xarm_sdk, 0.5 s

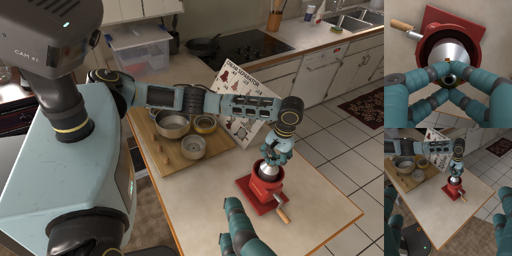R 308 -298 660, 40 75 -53, 89 -45 4, 112, tips 19 -66 131, 19 66 131, -19 66 131, -19 -66 131. L 588 96 218, 1 0 -100, -54 84 0, 0, tips 19 8 126, 19 -5 125, -19 -5 125, -19 7 125. Base. Camera 198 -347 864, 15 71 -69, 98 -21 0
right.set_servo_cartesian([308.3, -298.4, 660.2, 175.5, -58.0, 67.1])
right.set_gripper_position(850)
right.move_thumb(18.6, -65.8, 131.2)
right.move_index(18.6, 65.7, 131.2)
right.move_middle(-18.6, 65.7, 131.2)
right.move_ring(-18.6, -65.7, 131.2)
left.set_servo_cartesian([588.4, 96.2, 218.4, -179.8, 0.2, -147.4])
left.set_gripper_position(0)
left.move_thumb(18.7, 8.3, 126.4)
left.move_index(18.6, -5.0, 124.5)
left.move_middle(-18.6, -5.3, 125.1)
left.move_ring(-18.6, 6.9, 125.3)
base.move(0.0, 0.0, 0.0)

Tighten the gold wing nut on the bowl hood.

right.set_servo_cartesian([309.0, -297.9, 660.2, 175.6, -58.0, 67.0])
left.set_servo_cartesian([587.9, 96.5, 215.8, -179.9, 0.1, -159.4])
left.move_thumb(18.7, 1.6, 123.0)
left.move_index(18.6, 8.9, 116.5)
left.move_middle(-18.6, 9.7, 116.7)
left.move_ring(-18.6, -9.0, 116.3)
base.move(0.0, 0.2, 0.0)
